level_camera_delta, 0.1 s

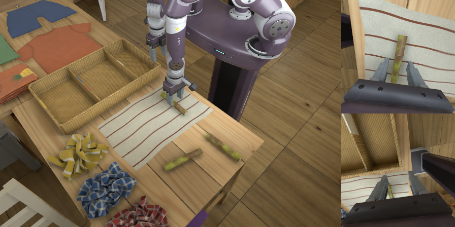R -59 688 867, 0 100 0, 73 0 69, 55. L 15 780 679, 0 100 0, -74 0 -67, 49. Base. Camera 831, 0 79 61, 100 1 0

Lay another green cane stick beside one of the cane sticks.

R500500500500500500500 L522490476500499500503
